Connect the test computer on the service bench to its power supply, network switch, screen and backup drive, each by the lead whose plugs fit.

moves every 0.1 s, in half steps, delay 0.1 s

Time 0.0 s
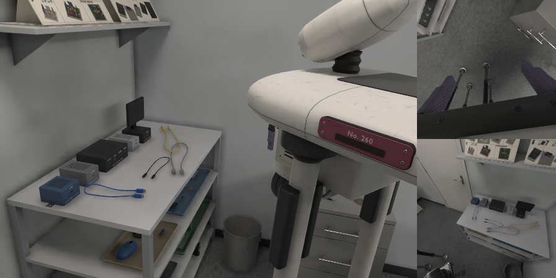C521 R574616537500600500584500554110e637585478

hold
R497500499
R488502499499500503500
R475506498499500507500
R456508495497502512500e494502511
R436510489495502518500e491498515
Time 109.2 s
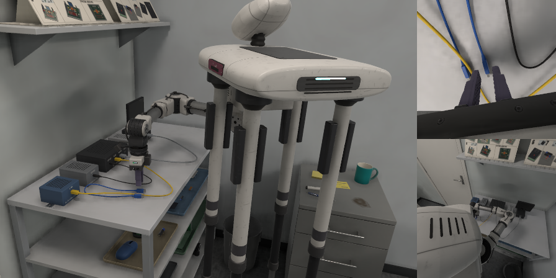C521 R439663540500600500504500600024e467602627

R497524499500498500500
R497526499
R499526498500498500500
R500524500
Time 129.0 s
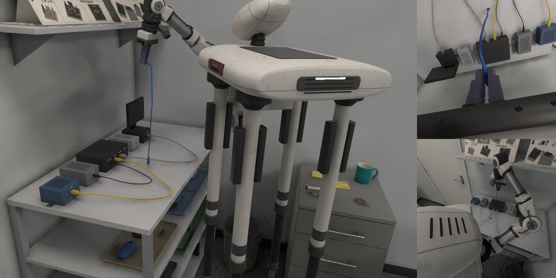C521 R436554599478597507471500404007e506550640

hold
hold
hold
hold
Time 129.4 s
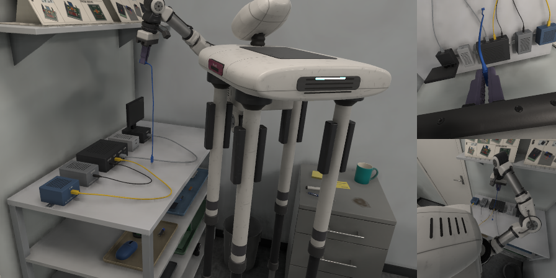C521 R436554599478597507471500404007e506550640

hold
hold
hold
hold
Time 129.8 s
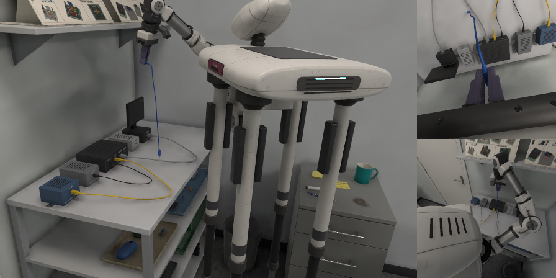C521 R436554599478597507471500404007e506550640

hold
hold
hold
hold
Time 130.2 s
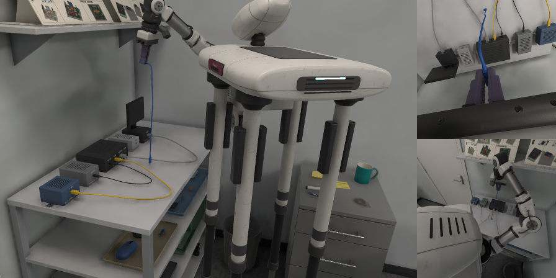C521 R436554599478597507471500404007e506550640

hold
hold
hold
hold
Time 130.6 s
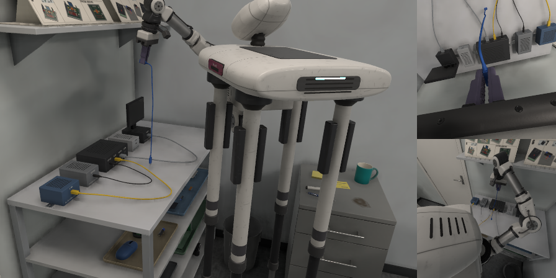C521 R436554599478597507471500404007e506550640

hold
hold
hold
hold
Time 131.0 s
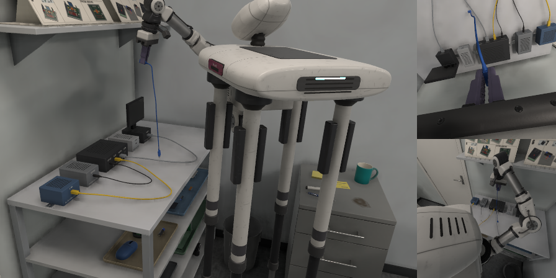C521 R436554599478597507471500404007e506550640

hold
hold
hold
hold
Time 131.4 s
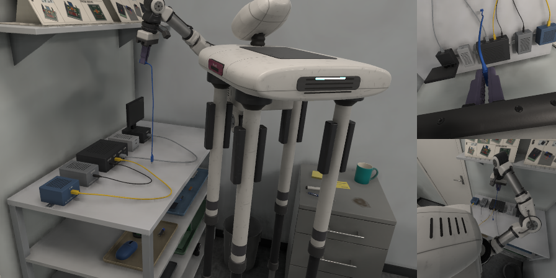C521 R436554599478597507471500404007e506550640

hold
hold
hold
hold
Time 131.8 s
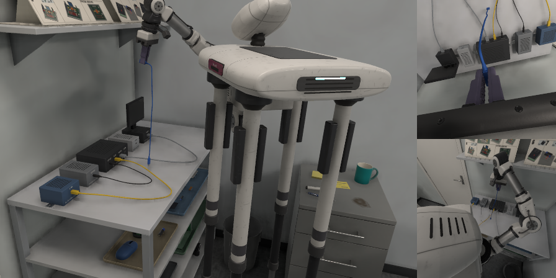C521 R436554599478597507471500404007e506550640

hold
hold
hold
hold
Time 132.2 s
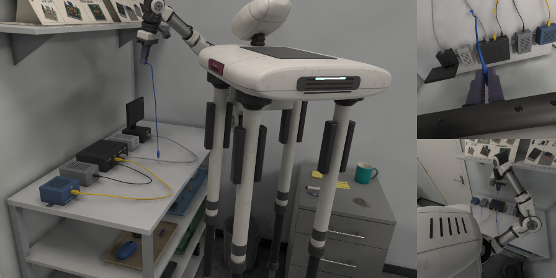C521 R436554599478597507471500404007e506550640

hold
hold
hold
hold
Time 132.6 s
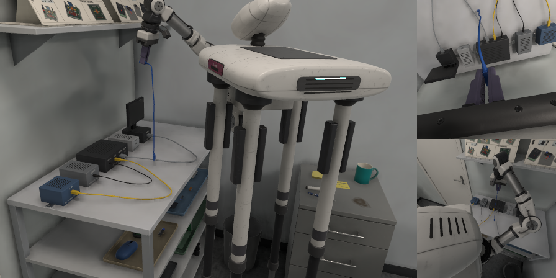C521 R436554599478597507471500404007e506550640

hold
hold
hold
hold
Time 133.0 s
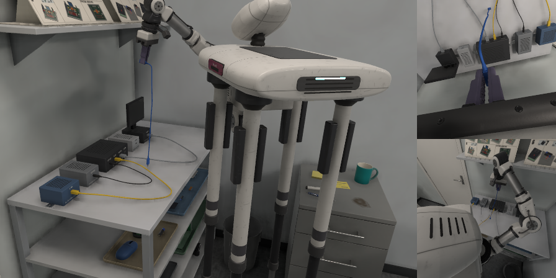C521 R436554599478597507471500404007e506550640

hold
hold
hold
hold
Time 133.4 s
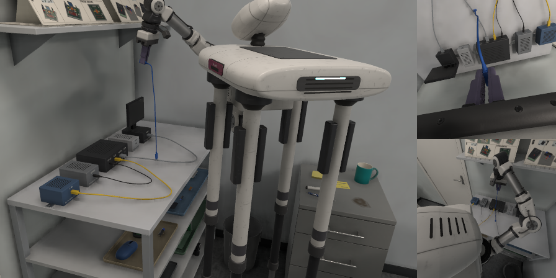C521 R436554599478597507471500404007e506550640

hold
R499500512501500502500
R498500525502500504500e516504511
R498500540501500506500
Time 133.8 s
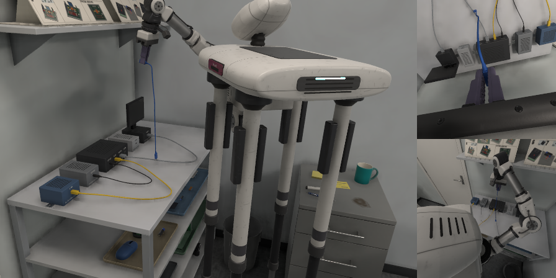C521 R436554600478597507471500404007e507551640

R498500549501500506500
R496500559502500505500
R494502564503500507500e524514520
R494500564503500507500
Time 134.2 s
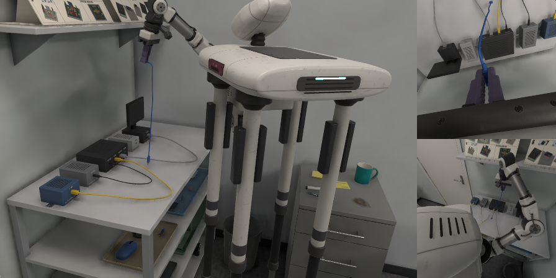C521 R435554610474596508472500404007e510553644

R494500566503500507500
R494500566502500510500
R496502565502500510500e526516519
R496500561503500507500
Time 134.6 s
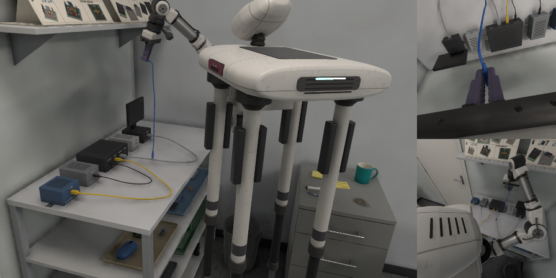C521 R434554623468594509472500404007e515557648

R497500558503500507500
R497500552503500507500
R499502547502500505500
R498502534502500504500
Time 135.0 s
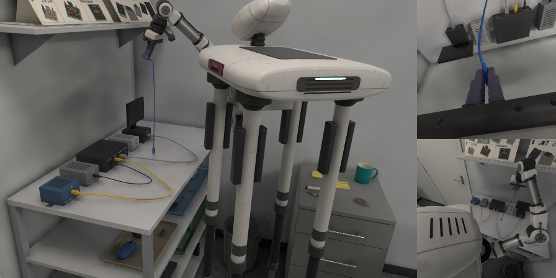C521 R433554636463592511472500404007e519560651

R497502523502500504500
R499504513
R501508506
R501510502
